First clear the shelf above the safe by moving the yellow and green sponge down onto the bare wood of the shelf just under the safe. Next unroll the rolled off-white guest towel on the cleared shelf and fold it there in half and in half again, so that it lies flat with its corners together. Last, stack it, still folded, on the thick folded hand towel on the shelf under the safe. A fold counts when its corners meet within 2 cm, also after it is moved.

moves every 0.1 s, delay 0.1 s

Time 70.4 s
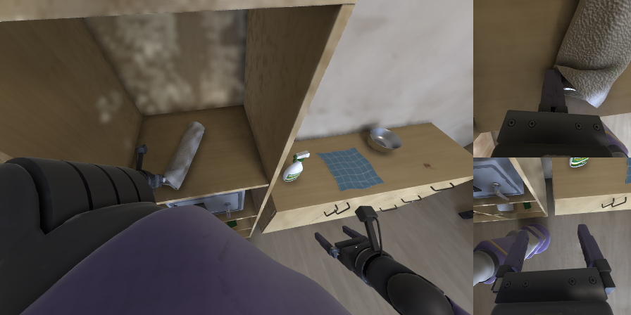C555 R560615268491578562598495520068e587552195 L429629315502585553600500497000e414562243 E535555

hold
L500492500502499500500
L501484501503498500500
L502482501504497500500
L502483501504497500500
L501489500
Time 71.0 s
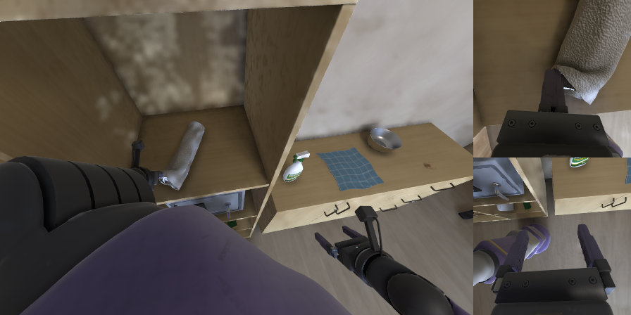C555 R560615268492578562598495520068e588552195 L430624316500583556600500499000e415561240 E535555

hold
hold
hold
L500501492504499500510
L501501486509497500515
L501501483510496500500
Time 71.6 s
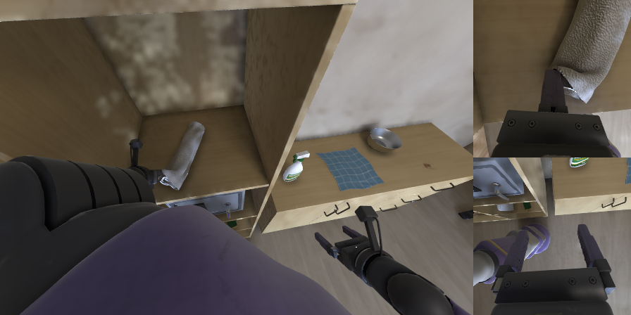C555 R560615268492578562598495520068e588552194 L430621315499580559600500502000e416561237 E535555

L501502482510496501515
L501502483510497501500
L500502486509497500500
L499502492505498500500
L499501497
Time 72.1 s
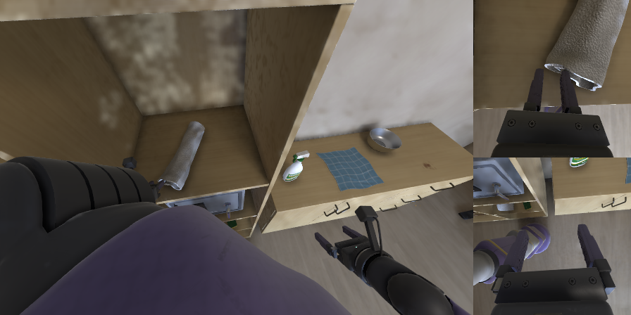C555 R560615268491578562598495520068e587552195 L430622307494568573600500509022e428566222 E535555

hold
hold
hold
hold
L496489502498499500511
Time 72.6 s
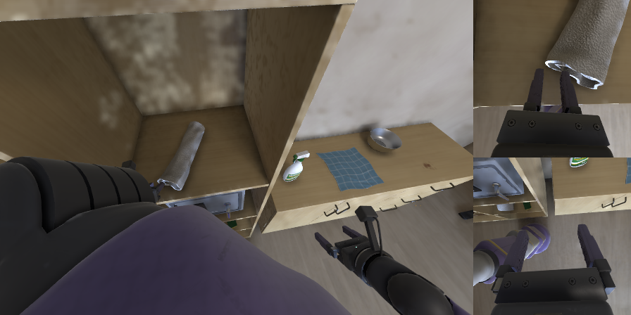C555 R560615268491578562598495520068e588552195 L430623306493567574600500509022e429566221 E535555

L493480506495499499513e484489508
L494484510491501499500e477487518
L495492514488504499500
L494498515487505500500
L495502515487505500500e479489534
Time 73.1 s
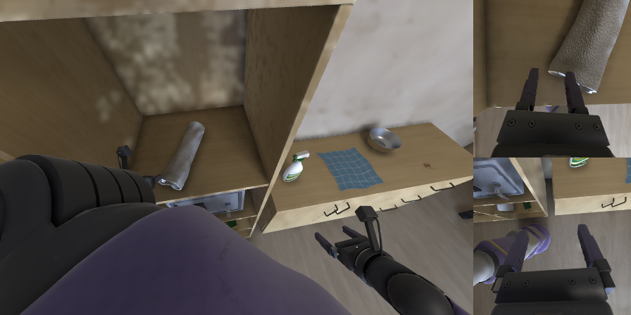C555 R560615268491578562598495520068e587552195 L428616311496576565600500507035e419560229 E535555

L498507511490505499500e488495527
L499511505493504500500e494499519
L499514500495502500500
L500516498497502500500
L500516499497502500500
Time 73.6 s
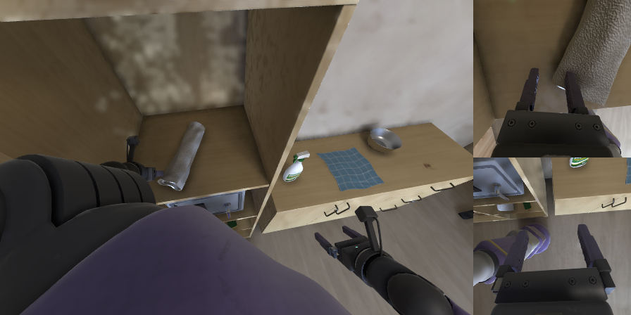C555 R560615268492578562598495520068e588552194 L427621315500586551600500500035e413557242 E535555

L500515500497501500500
L500509499
hold
hold
hold
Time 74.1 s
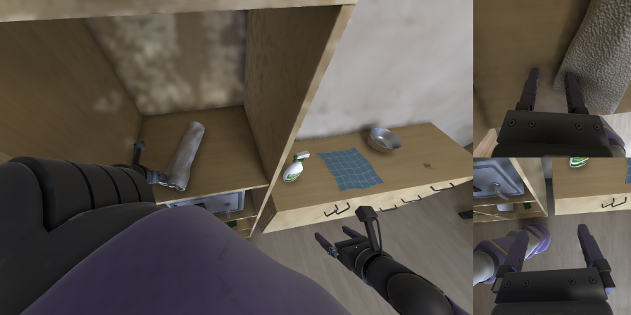C555 R560615268491578562598495520068e588552195 L427628316501588547600500498035e413559246 E535555

L500501499500500500491
L500501499500500500482
L501501499
L501501499500500500487
hold
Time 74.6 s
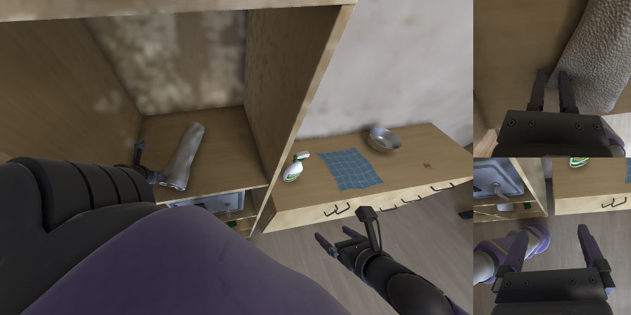C555 R560615268491578562598495520068e588552195 L427628316502588547600500498011e413559246 E535555

L500500498500500500495
L501501498500500500495
hold
hold
hold
L500490499501501501509
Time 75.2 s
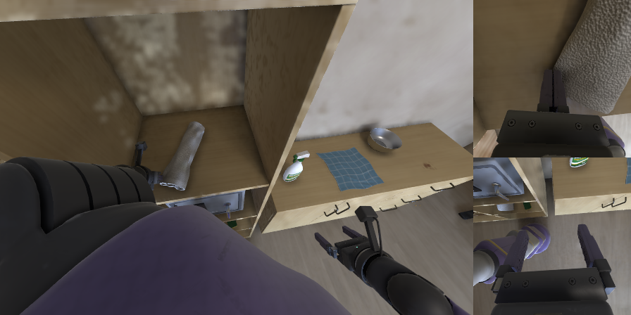C555 R560615268491578562598495520068e588552194 L428629316502588547600500498000e413560246 E535555

L500482499501501501518
L500485498
L500491498500500500515
L499496499
L499499499500500500508
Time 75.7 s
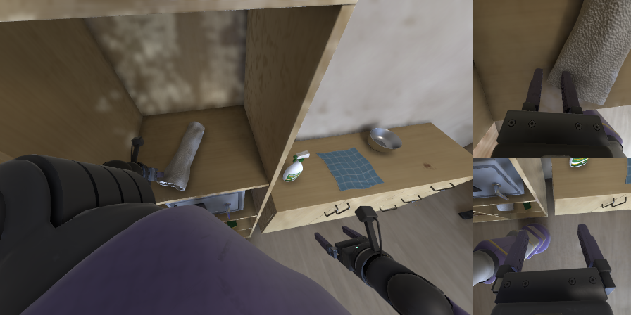C555 R560615268491578562598495520068e588552195 L428623316501588547600500497028e411556245 E535555

L500502499
L500504499
L500509498
L500513498e505510500
L500509499
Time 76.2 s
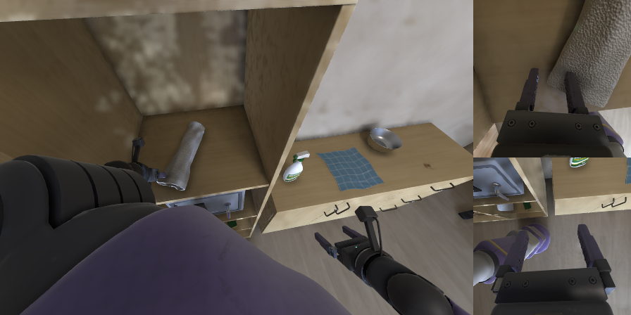C555 R560615268491578562598495520068e588552194 L428625316501588547600500497036e412557246 E535555

hold
L499500498
hold
hold
L500501498
L499503498
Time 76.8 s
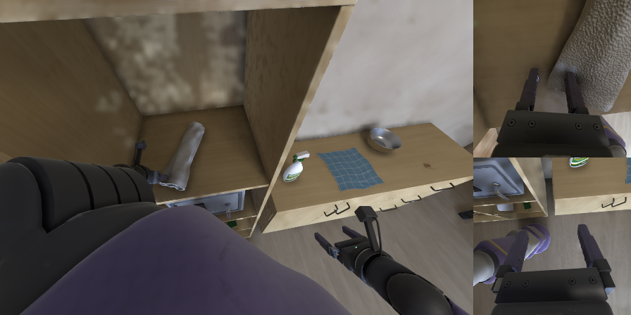C555 R560615268491578562598495520068e587552195 L427628316501588547600500497036e413560246 E535555

L499504499
L499504499
L499504498
L499499499
L499499499
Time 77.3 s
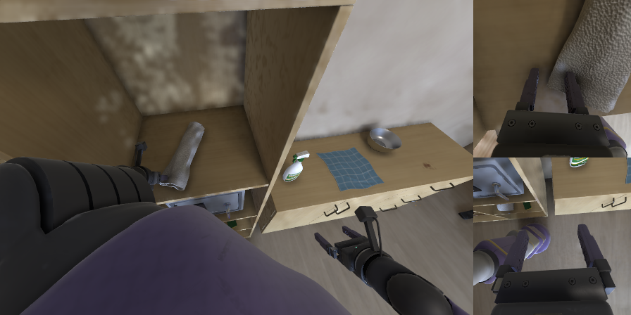C555 R560615268491578562598495520068e587552195 L427629316502588548600500497035e413560246 E535555

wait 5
L499501499
L499501499500500500493
hold
hold
hold
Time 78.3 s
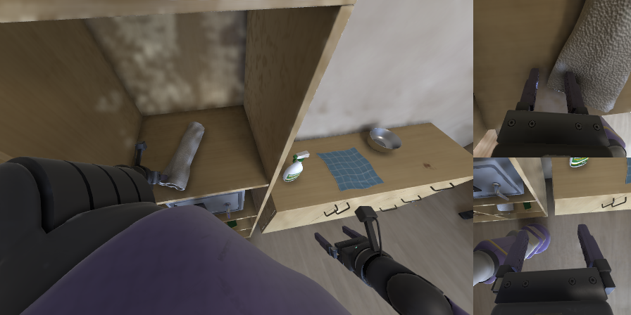C555 R560615268491578562598495520068e587552195 L427628316502588547600500497029e413560246 E535555

L499501499500500501493
hold
L498501499500500500490
L498501499500500500490
hold
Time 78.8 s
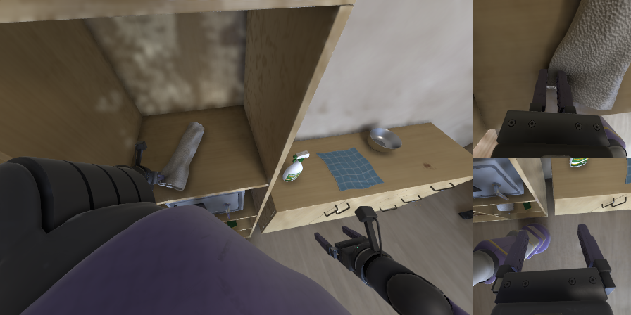C555 R560615268491578562598495520068e587552195 L427628316502588547600500497013e413560246 E535555

L499502499
L499502500500500500494
L499501499499500500494
L499501499499500500503
hold
L499501500500500501495
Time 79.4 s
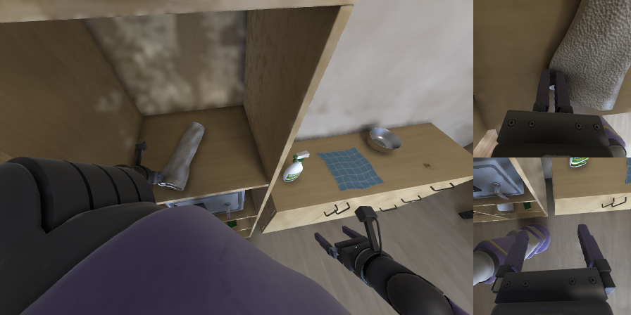C555 R560615268491578562598495520068e587552195 L427629316502588547600500497007e413560247 E535555

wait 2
L499501499
hold
L499502499
hold
L499501499
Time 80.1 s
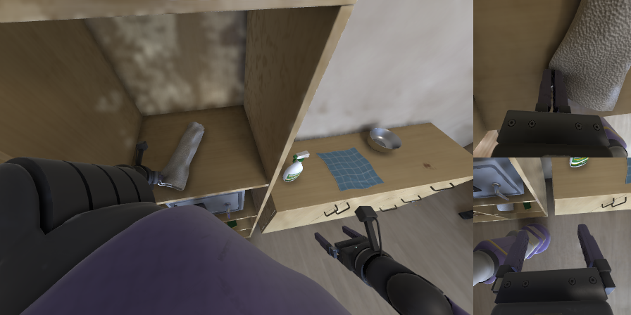C555 R560615268491578562598495520068e587552195 L427629316501588547600501497003e413560247 E535555

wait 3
L502490503505495502500
L504478507510490505500
L505473509512489506500
L506472509513489506500
L506472509513489506500e520522489
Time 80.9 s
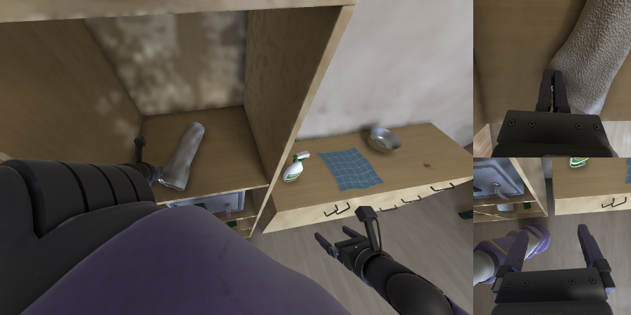C555 R560615268492578562598495520068e588552195 L429623318492584554600505506003e417565242 E535555

L506473509513489506500
L507474509513490507500
L507475510514491508500
L508477511514492508500
L509479511513493508500
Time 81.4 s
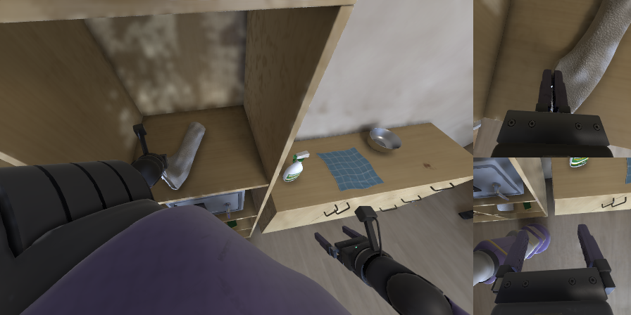C555 R560615268491578562598495520068e587552195 L433607325468564570594514530002e427576239 E535555

L510479511513493508500
L510479511513494509500
L510479511514494509500
L510480511514493509500
L510480511513493509500
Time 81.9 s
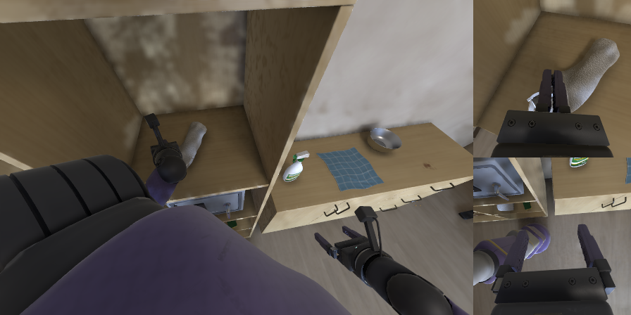C555 R560615268492578562598495520068e587552194 L438597331452541577588519544002e438585244 E535555

L510479510513494509500
L510479510513494509500
L509481509513494509500
L505488505508497506500
hold
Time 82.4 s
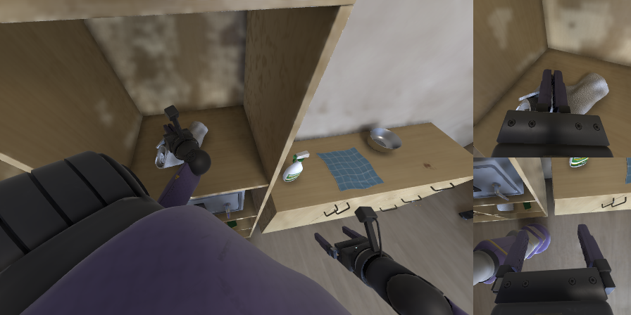C555 R560615268491578562598495520068e587552194 L445585338436509577576520561002e448590252 E535555

hold
hold
hold
hold
hold
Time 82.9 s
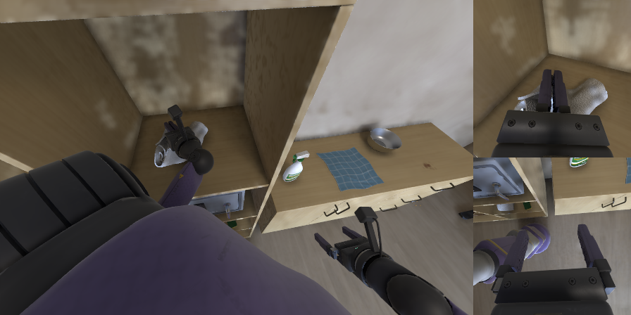C555 R560615268491578562598495520068e587552194 L445584338436506577576521562002e449590253 E535555

L499499500
hold
hold
hold
L510487500506501498500
L521474502511503497500
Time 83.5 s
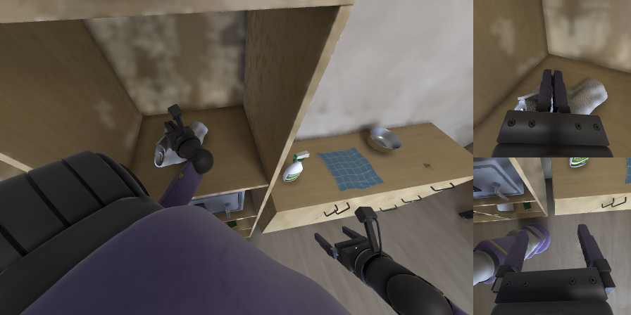C555 R560615268491578562598495520068e587552194 L445583338436506577576521562002e449590253 E535555

L525470503512505497500
L525470503513505497500
L524470502513504497500
L523470501512504498500
L524471501510504499500
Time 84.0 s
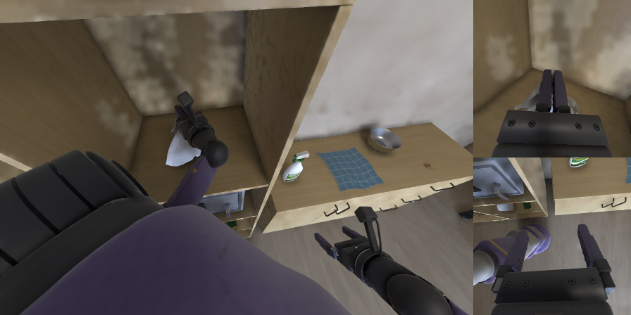C555 R560615268491578562598495520068e587552194 L457570340441494581580504559002e455592259 E535555

L525471500508504500500
L525472499505503502500
L526473499504502503500
L526473499503502504500
L524475498503502504500
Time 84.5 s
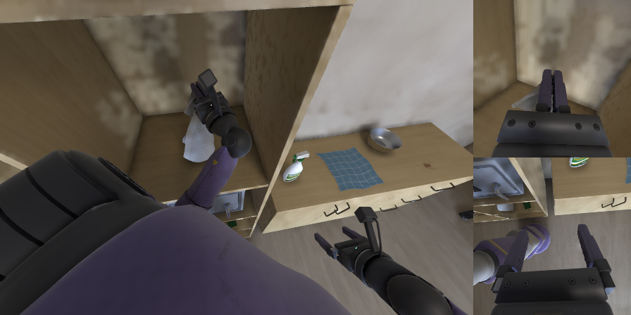C555 R560615267492578562598495520068e587552194 L473552340446481582584496554002e466591267 E535555

L514485498502501503500
L502495499
hold
hold
hold
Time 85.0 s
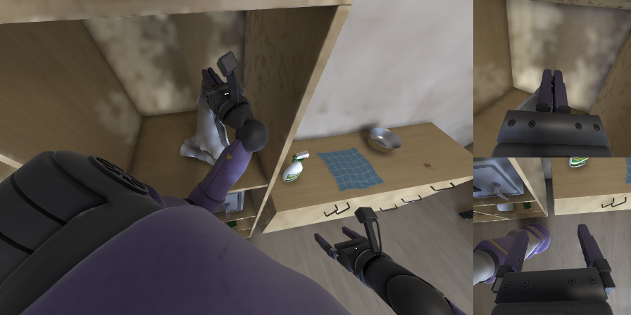C555 R560615267491578562598495520068e586552194 L480545340449477583585499553002e471590270 E535555

hold
hold
hold
hold
hold
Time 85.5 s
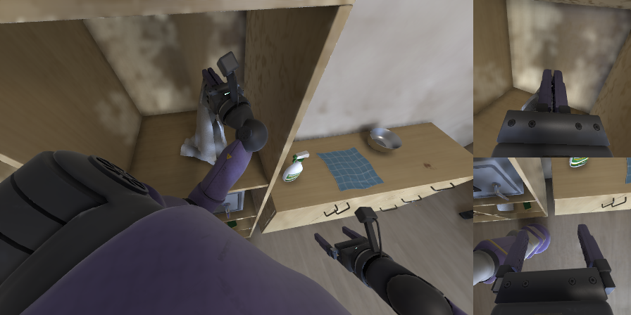C555 R560615267491578562598495520068e587552194 L480546340449477583585499553002e471590270 E535555

hold
hold
L498500500
hold
hold
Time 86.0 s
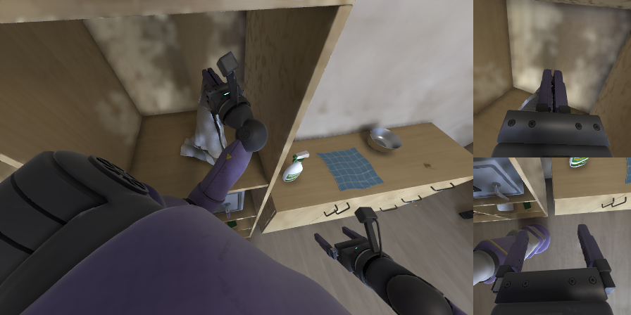C555 R560615267491578562598495520068e587552194 L480546340449477583585499553002e471590270 E535555

hold
hold
hold
hold
hold
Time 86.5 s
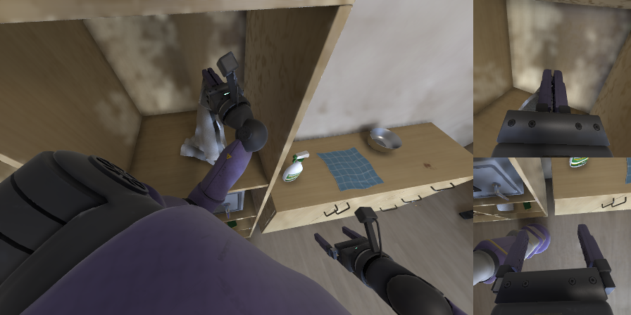C555 R560615267491578562598495520068e587552194 L480546340449477583585499553002e471590270 E535555

R482499515503497502496
R465499531505494503491
R459498536506494503500
R459497536506494504493
R459498534506494504500
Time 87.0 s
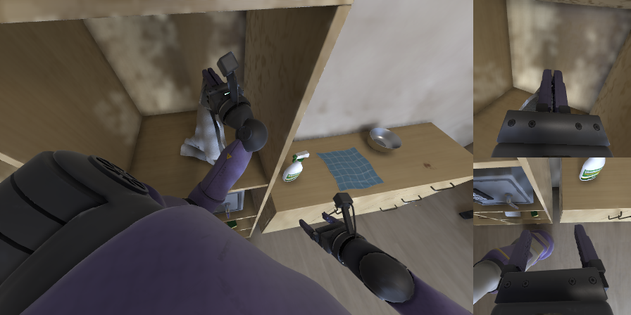C555 R548615278484574565596497527059e585560204 L480546340449477583585499553002e471590271 E535555

R459498533506494503496
R459499532507494503500
R458500530507495503496
R457501529507495502500
R457501528507495502497
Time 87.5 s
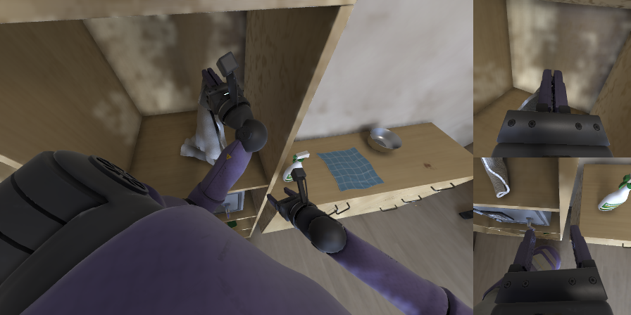C555 R528615295473566570593499536048e575571223 L480546340449477583585499553002e471590270 E535555

R457501528507496502500
R460501526506496502500
R475501514
R492500502
R500499498501500500500
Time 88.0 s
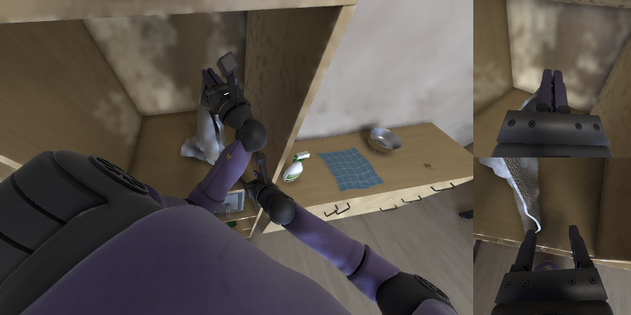C555 R506616311465556575590498544045e561577235 L480546340448477583585499553002e472590269 E535555

hold
hold
hold
hold
hold
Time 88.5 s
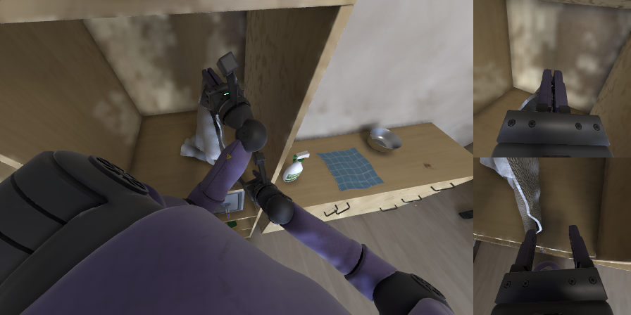C555 R505616311465556575590498543045e560578236 L480546340449477583585499553002e471590270 E535555

hold
hold
hold
hold
hold
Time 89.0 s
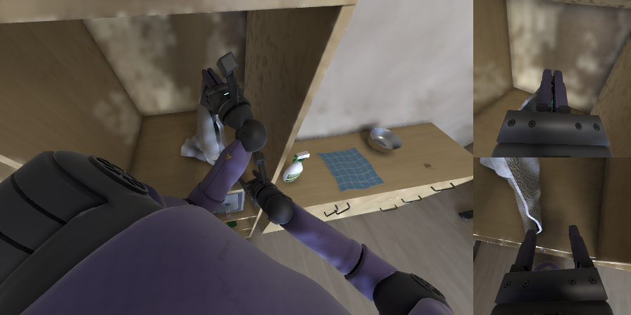C555 R505616311465556575590498544045e560578236 L480546340449477583585499553002e471590270 E535555

hold
hold
hold
hold
hold
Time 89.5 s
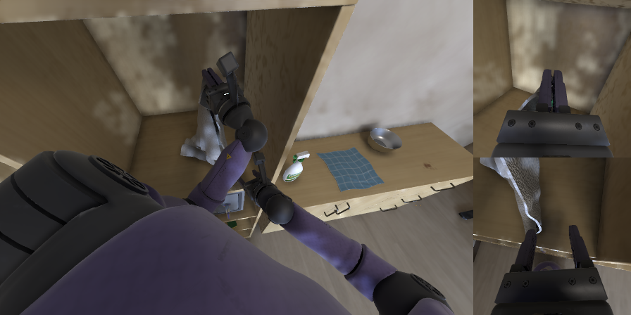C555 R505616311465556575590498543045e560578236 L480546340449477583585499553002e471590270 E535555

hold
hold
hold
hold
R490498499499498500497e495500505
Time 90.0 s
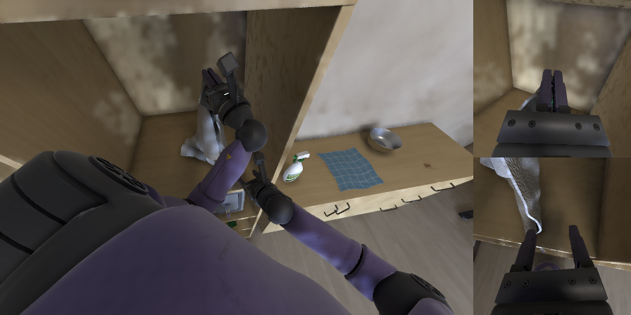C555 R505616311465556575590498544045e560578236 L480546340449477583585499553002e471590270 E535555

R480496501498496500496
R476495501498495500500
R477496501498495500500
R486497500498497500500
hold
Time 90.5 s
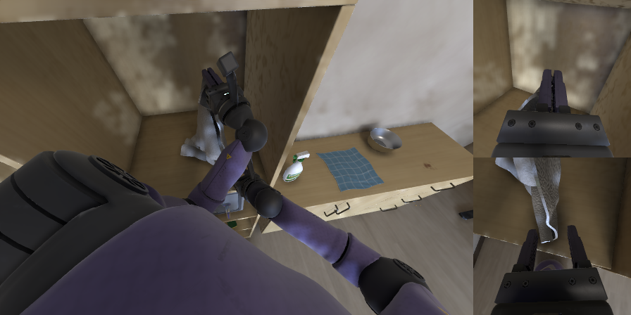C555 R497615312461558571587499549041e555577241 L480546340449477583585499553002e471590270 E535555

hold
R501499497
hold
hold
hold
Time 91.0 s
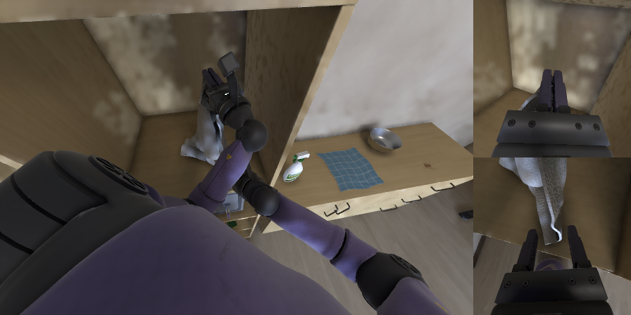C555 R495614312460559570586500550041e555576242 L480546340449477583585499553002e471590270 E535555

hold
hold
hold
hold
hold
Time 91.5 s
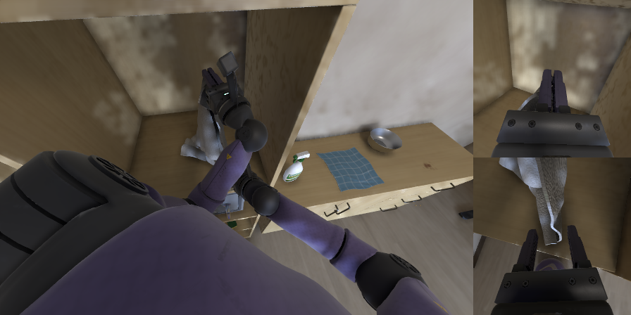C555 R495614312460559570586500550041e555576242 L480546340449477583585499553002e472590270 E535555

hold
hold
hold
hold
hold
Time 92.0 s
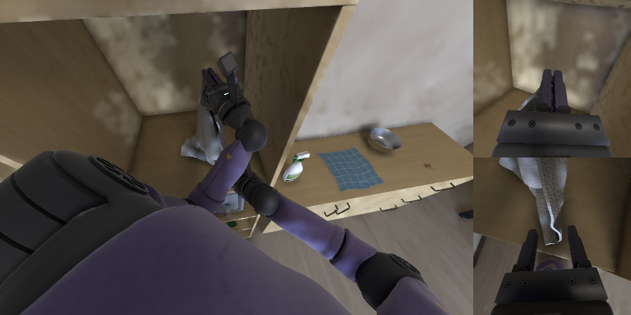C555 R495614312460559570586500550041e555576242 L480546340449477583585499553002e472590270 E535555

hold
R499505502
R498511507501500500497
R497513508
R497512508
R498512508
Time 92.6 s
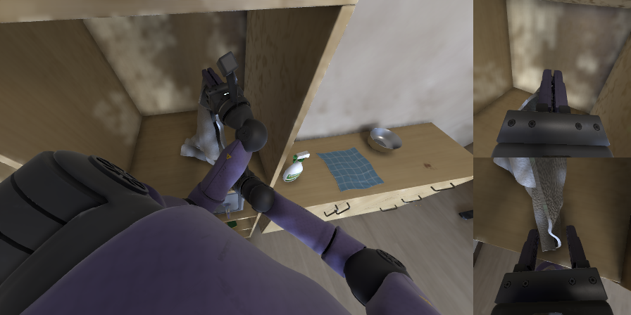C555 R494619315459559570586500550038e551577243 L480546340449477583585499553002e471590270 E535555

R498511506
R499506502
R500501499500499500500
hold
hold
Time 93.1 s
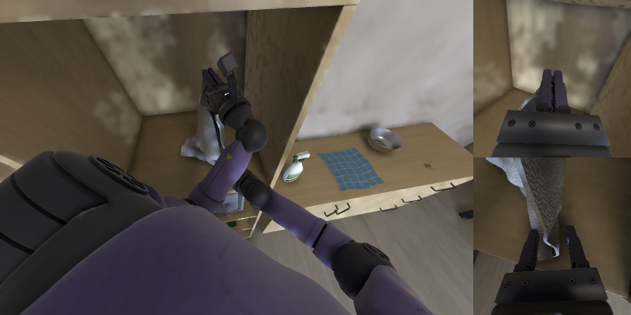C555 R493624319459559570586500551038e547577245 L480546340449477583585499553002e472590270 E535555

hold
hold
hold
R501499497
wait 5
R500499498500500500462
hold
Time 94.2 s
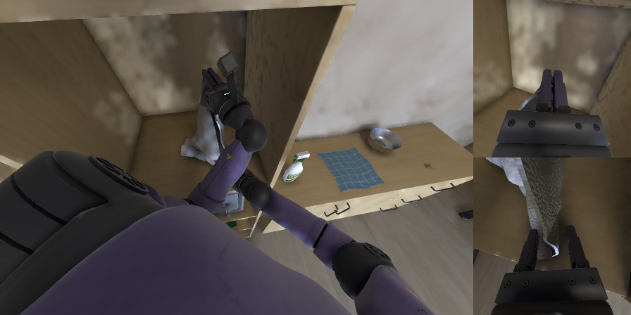C555 R493624319459559570586500551038e547577246 L480546340449477583585499553002e472590270 E535555

hold
hold
hold
hold
hold
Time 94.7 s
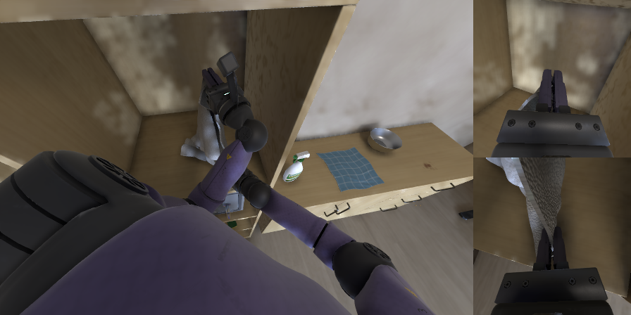C555 R493624319459559570586500551003e547576246 L480546340449477583585499553002e472590270 E535555

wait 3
R507490498501503501500 L480504502502500501500
R513482499501506501500 L461509507504499503500
R513479500501507500500 L458509507504498503500
R514476501502508500500 L463507505503498502500
R515473501504509501500 L472504503502498501500
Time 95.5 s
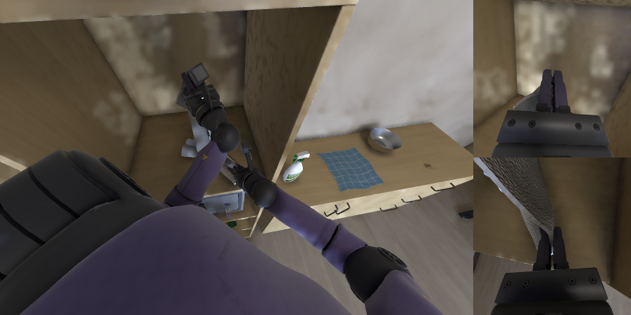C555 R498616319465558574590500543003e552576244 L465549343448471581584499554002e460591268 E535555

R516471500505510501500e505504492 L480502501501498499500
R516469500505511501500 L485500499500498499500
R515468500506512501500 L487499498499498499500
R513468500506512501500 L486499498499498498500
R512471500505511501500 L486499498499498498500
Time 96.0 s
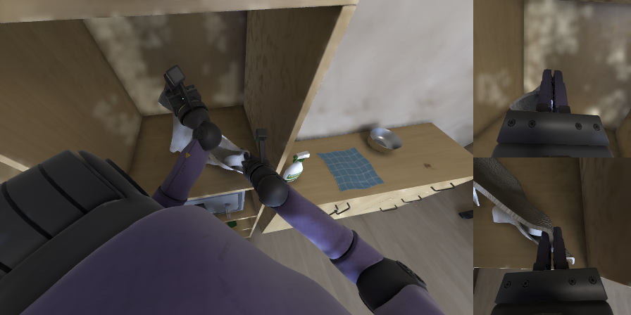C555 R506599321480550584597498524003e555577240 L455551345445472579582498557002e452590266 E535555

R507482500503507501500 L492499498
R502494499 L498499498
R501498498501501500500
hold
hold
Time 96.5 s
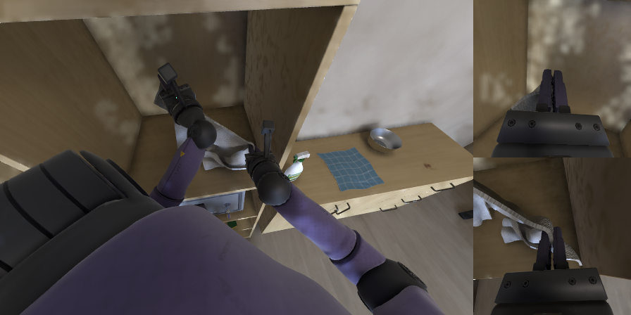C555 R509593321486546588599499516003e556577240 L452551345444473578582498558002e451590266 E535555

hold
hold
hold
L501498496
hold
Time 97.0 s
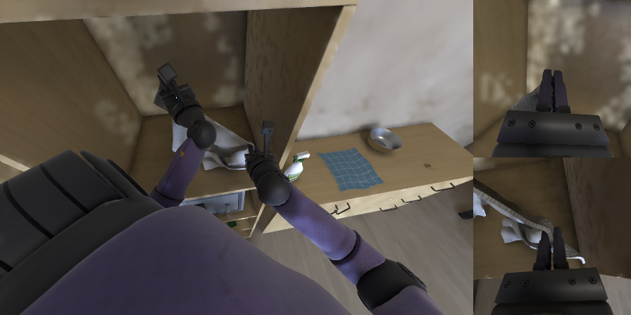C555 R509593321487546588599499516003e555578240 L452551345444473578582498558002e451590266 E535555

hold
L501499498
hold
hold
hold
